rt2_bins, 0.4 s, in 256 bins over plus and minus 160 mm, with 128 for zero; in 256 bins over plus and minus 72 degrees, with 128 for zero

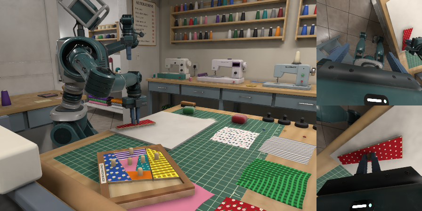R 280 -244 877, 0 1 -100, 93 38 1, 13. L 279 74 1171, 0 0 -100, 0 -100 0, 110. Base. Camera 202 -1263 1201, 18 95 -24, 98 -19 -1

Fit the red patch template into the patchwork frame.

0 128 128 160 128 128 128 255 128 128 128 128 128 128 0 128 128 128
